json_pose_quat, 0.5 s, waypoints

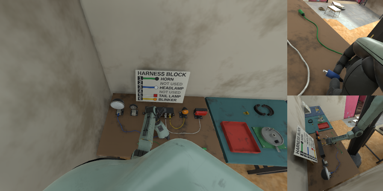R 163 -432 29, -9 -20 -98, -89 45 -1, 2, tips 22 40 128, 25 68 130, 8 54 76, -13 51 67. Base. Head -51 52. Camera 77 -59 973, 39 -48 -79, -78 -63 0
{"arm": {"position": [0.163, -0.432, 0.029], "rotation": [0.090, 0.522, -0.846, 0.064], "gripper": 0.002, "thumb": [0.022, 0.040, 0.128], "index": [0.025, 0.068, 0.130], "middle": [0.008, 0.054, 0.076], "ring": [-0.013, 0.051, 0.067]}, "base": [0.000, 0.000, 0.000], "head": [-0.891, 0.906]}

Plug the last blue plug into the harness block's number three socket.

{"arm": {"position": [0.201, -0.446, 0.031], "rotation": [0.091, 0.660, -0.738, 0.105], "gripper": 0.000, "thumb": [0.024, 0.047, 0.125], "index": [0.026, 0.063, 0.127]}}
